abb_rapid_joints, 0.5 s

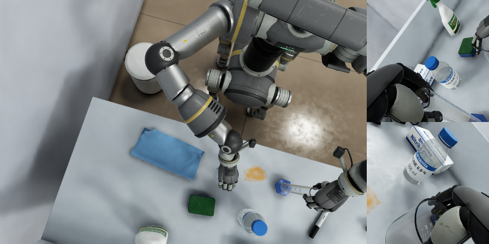R joints -45 144 64 105 73 -49 57, 677 -66 94, 0 -1 -100, 92 38 0, 69, tips 13 2 105, 18 88 105, 3 78 106, -10 79 102, -23 79 90. L joints 124 49 -75 100 86 -78 26, 665 156 250, 1 0 -100, -89 46 -1, 23, tips 13 -21 104, 17 -58 106, 4 -56 106, -10 -50 102, -23 -52 92. Torso joints 178. Camera 706 -226 1059, -17 -5 -99, -28 96 0
T_ROB_R: MoveAbsJ [-45.5,144.4,64.5,105.3,72.7,-49.3,56.9], vmax, fine, tool0;
T_ROB_R: g_MoveTo 68.9;
T_ROB_R: Set_thumb [12.5,1.8,104.9];
T_ROB_R: Set_index [18.0,88.1,104.6];
T_ROB_R: Set_middle [3.2,78.5,105.7];
T_ROB_R: Set_ring [-10.3,79.3,102.2];
T_ROB_R: Set_little [-23.3,79.5,89.6];
T_ROB_L: MoveAbsJ [124.1,48.9,-75.3,100.4,85.9,-77.8,25.8], vmax, fine, tool0;
T_ROB_L: g_MoveTo 23.2;
T_ROB_L: Set_thumb [12.7,-21.2,104.3];
T_ROB_L: Set_index [17.5,-58.3,105.5];
T_ROB_L: Set_middle [3.5,-55.8,105.6];
T_ROB_L: Set_ring [-10.1,-50.1,102.0];
T_ROB_L: Set_little [-22.8,-51.8,91.5];
Set_torso [177.7];

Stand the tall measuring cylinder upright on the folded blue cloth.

T_ROB_R: MoveAbsJ [-43.0,135.5,65.4,107.5,77.2,-50.7,48.1], vmax, fine, tool0;
T_ROB_R: g_MoveTo 54.1;
T_ROB_R: Set_thumb [13.6,21.8,105.1];
T_ROB_R: Set_index [17.0,79.2,107.2];
T_ROB_R: Set_middle [3.5,73.3,105.6];
T_ROB_R: Set_ring [-10.3,79.1,102.2];
T_ROB_L: MoveAbsJ [127.7,40.1,-76.6,96.4,87.4,-78.7,28.6], vmax, fine, tool0;
T_ROB_L: g_MoveTo 8.4;
T_ROB_L: Set_thumb [14.9,-41.4,98.1];
T_ROB_L: Set_index [16.8,-44.8,101.5];
T_ROB_L: Set_middle [4.0,-49.1,103.4];
T_ROB_L: Set_little [-22.7,-51.8,91.5];
